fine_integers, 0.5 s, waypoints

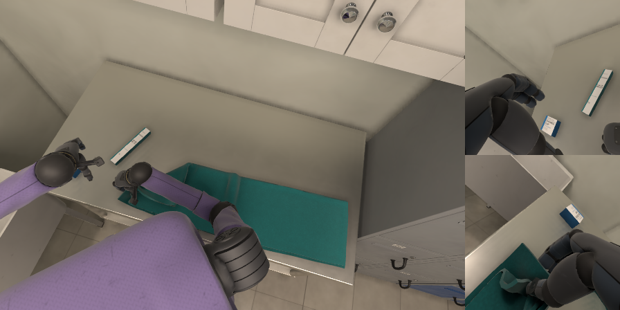R 445 -66 30, -6 -5 -100, 71 70 -8, 0, tips 19 27 106, 26 43 108, 7 43 108. L 477 -11 277, 0 0 -100, -100 0 0, 83, tips 17 11 104, 26 -92 107, 7 -92 107. Camera 20 -188 1034, 34 -26 -91, -48 -87 7
44522,-6635,2998,-11962,-28658,1092,1,1938,2723,10641,2632,4285,10777,718,4283,10776,47668,-1131,27702,22223,-22189,-43,8260,1681,1080,10424,2632,-9181,10655,718,-9181,10655

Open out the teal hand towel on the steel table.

45675,-5429,2942,-11992,-28734,859,5693,1682,139,10471,2632,7478,10638,718,7778,10538,47694,-1138,27707,22228,-22192,-26,8260,1681,1080,10424,2632,-9181,10655,718,-9181,10655
